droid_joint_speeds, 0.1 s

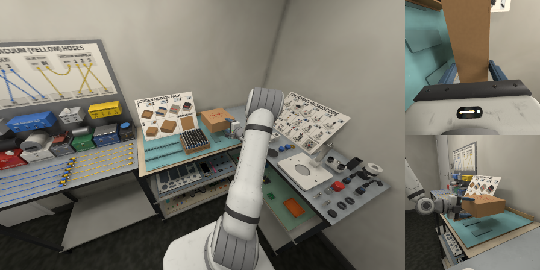R joints 41 41 111 129 58 -68, 655 -326 144, 98 2 -21, 21 0 98, 74. Torso joints 454. Base. Head -22 40. Camera 2 118 695, 71 -29 -64, -37 -93 0

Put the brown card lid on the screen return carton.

[-0.12, -0.18, 0.42, 0.23, 0.12, -0.25, 0.37, 0.000, 0.000, 0.000, 0.00, 0.00, 0.00]
